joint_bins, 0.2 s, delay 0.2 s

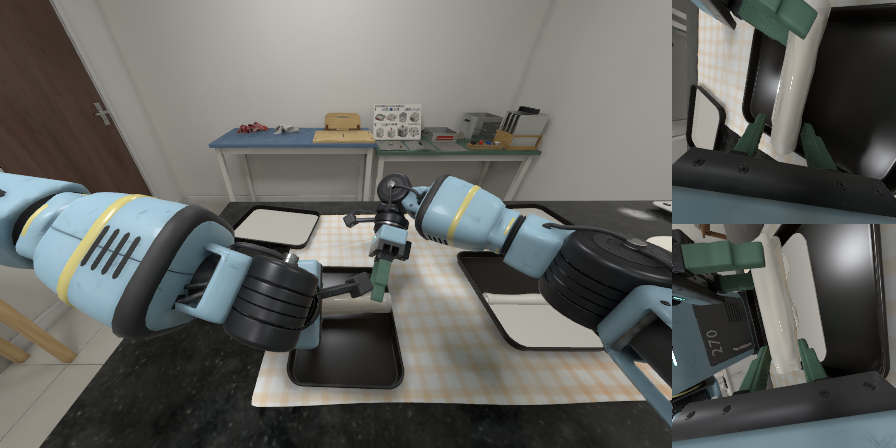R joints 116 17 -89 61 -45 109 -31, 484 -73 44, -74 27 -62, 64 0 -77, 38. L joints 137 23 -106 127 61 -77 19, 467 36 43, 57 -11 -81, -82 -1 -58, 49. Torso joints 376. Base. Head 0 35. Camera 214 0 395, 82 0 -57, 0 -100 0

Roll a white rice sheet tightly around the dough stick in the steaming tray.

128 128 128 128 128 128 128 84 128 128 128 128 128 128 127 115 128 128 128 128 128 128
